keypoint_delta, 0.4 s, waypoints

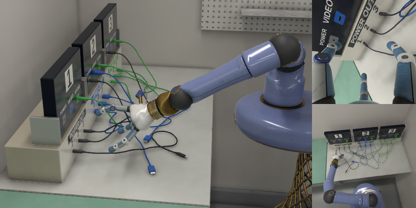R -134 721 1348, -85 52 13, 51 86 -9, 121, tips 0 -68 149, 60 35 149, -60 34 149. Base. Camera 1645, 0 42 91, 100 -1 0

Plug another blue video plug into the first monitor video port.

R500499500488485502512519499t500486497i512506497m489506497 B500500500
